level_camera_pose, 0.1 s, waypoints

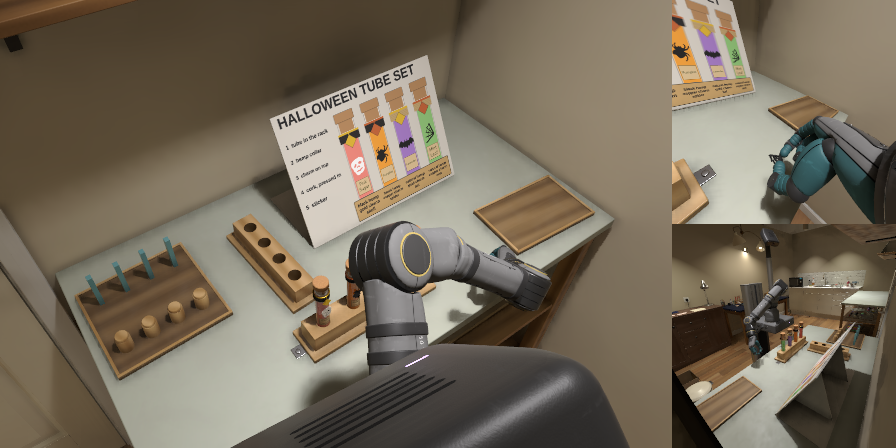R 290 895 695, -40 85 34, 61 -3 79, 3, tips 14 27 90, 15 48 92, 5 37 57. Base. Camera 960, 0 74 67, 100 0 0
R573724424460585534561497579003t500500500i500500500m500500500 B500500500

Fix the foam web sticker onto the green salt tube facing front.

R568720420450574545568502573000t500503499i501498499m500500501 B500499500
